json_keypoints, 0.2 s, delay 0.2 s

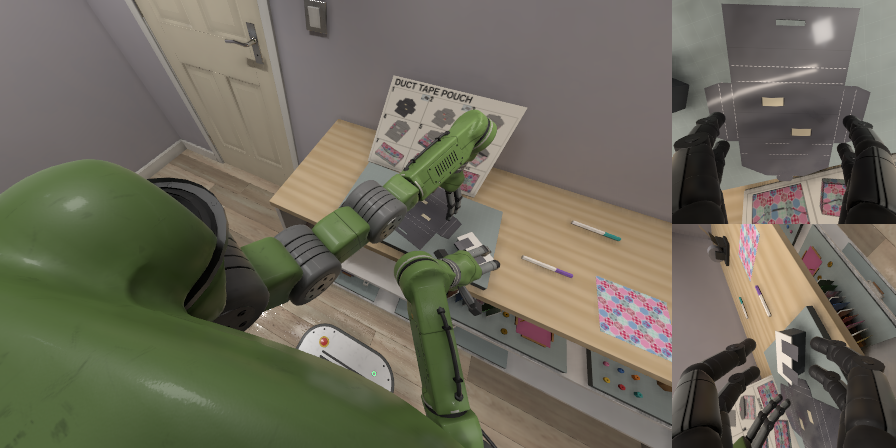R 438 -165 124, 63 -53 -57, -44 37 -82, 60, tips 18 -39 147, 18 37 147, -18 37 147, -18 -38 147. L 638 -16 77, 0 0 -100, 30 96 0, 126, tips 18 74 147, 18 -74 147, -18 -74 147, -18 74 147. Base. Camera 93 33 662, 46 26 -85, 49 -87 0
{"right": {"points": [362.3, -101.8, 192.6, 455.1, -179.8, 156.4, 420.0, -150.0, 90.9], "thumb": [18.4, -38.5, 146.8], "index": [18.4, 37.5, 146.7], "middle": [-18.4, 37.5, 146.7], "ring": [-18.4, -37.5, 146.7]}, "left": {"points": [637.5, -16.1, 196.8, 659.2, 54.1, 77.0, 616.1, -85.5, 76.6], "thumb": [18.4, 74.0, 146.6], "index": [18.4, -74.0, 146.6], "middle": [-18.4, -74.0, 146.6], "ring": [-18.4, 74.0, 146.6]}, "base": [0.0, 0.0, 0.000]}

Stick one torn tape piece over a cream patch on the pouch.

{"right": {"points": [362.3, -101.8, 190.2, 455.1, -179.8, 154.1, 420.0, -150.0, 88.5], "thumb": [18.4, -38.4, 146.8], "index": [18.4, 38.0, 146.9], "middle": [-18.4, 38.0, 146.9], "ring": [-18.4, -38.0, 146.9]}, "left": {"points": [637.0, -15.8, 194.1, 658.9, 54.3, 74.3, 615.8, -85.3, 73.9], "index": [18.4, -74.1, 146.5], "middle": [-18.4, -74.1, 146.5], "ring": [-18.4, 74.1, 146.5]}}
